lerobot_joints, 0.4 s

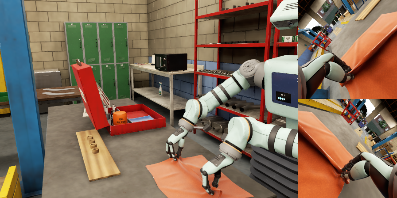R joints 50 34 -40 104 57 -106 88, 550 -118 26, 0 0 -100, 100 -1 0, 0, tips 12 32 105, 18 43 106, 3 41 105. L joints 65 44 -61 103 62 -93 99, 552 106 25, 0 0 -100, -100 1 0, 0, tips 13 -30 105, 18 -41 105, 4 -40 105. Torso joints 230. Base. Camera 940 619 448, -36 -91 -22, -93 37 -3
{"right_j1.pos": 49.8, "right_j2.pos": 33.7, "right_j3.pos": -39.8, "right_j4.pos": 103.6, "right_j5.pos": 57.0, "right_j6.pos": -105.8, "right_j7.pos": 88.3, "right_grip.pos": 0, "right_thumb_x.pos": 12.3, "right_thumb_y.pos": 32.2, "right_thumb_z.pos": 105.4, "right_index_x.pos": 18.2, "right_index_y.pos": 43.0, "right_index_z.pos": 105.6, "right_middle_x.pos": 2.6, "right_middle_y.pos": 41.1, "right_middle_z.pos": 104.8, "left_j1.pos": 65.0, "left_j2.pos": 43.7, "left_j3.pos": -61.5, "left_j4.pos": 102.8, "left_j5.pos": 62.5, "left_j6.pos": -92.7, "left_j7.pos": 99.1, "left_grip.pos": 0, "left_thumb_x.pos": 12.5, "left_thumb_y.pos": -30.4, "left_thumb_z.pos": 105.0, "left_index_x.pos": 17.6, "left_index_y.pos": -41.5, "left_index_z.pos": 105.3, "left_middle_x.pos": 3.7, "left_middle_y.pos": -40.1, "left_middle_z.pos": 105.2, "t1.pos": 229.8, "forward.pos": 0.0, "left.pos": 0.0, "turn_left.pos": 0.0}

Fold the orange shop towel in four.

{"right_j1.pos": 51.8, "right_j2.pos": 33.7, "right_j3.pos": -38.2, "right_j4.pos": 104.2, "right_j5.pos": 60.6, "right_j6.pos": -109.7, "right_j7.pos": 89.5, "right_grip.pos": 0, "right_thumb_x.pos": 13.3, "right_thumb_y.pos": 45.8, "right_thumb_z.pos": 100.9, "right_index_x.pos": 16.9, "right_index_y.pos": 33.9, "right_index_z.pos": 101.8, "right_middle_x.pos": 3.3, "right_middle_y.pos": 37.7, "right_middle_z.pos": 103.1, "left_j1.pos": 67.1, "left_j2.pos": 44.6, "left_j3.pos": -60.2, "left_j4.pos": 103.7, "left_j5.pos": 66.2, "left_j6.pos": -95.1, "left_j7.pos": 99.3, "left_grip.pos": 0, "left_thumb_x.pos": 13.7, "left_thumb_y.pos": -43.5, "left_thumb_z.pos": 100.6, "left_index_x.pos": 16.8, "left_index_y.pos": -34.0, "left_index_z.pos": 102.3, "left_middle_x.pos": 4.0, "left_middle_y.pos": -36.3, "left_middle_z.pos": 103.1, "t1.pos": 229.9, "forward.pos": 0.0, "left.pos": 0.2, "turn_left.pos": 0.0}
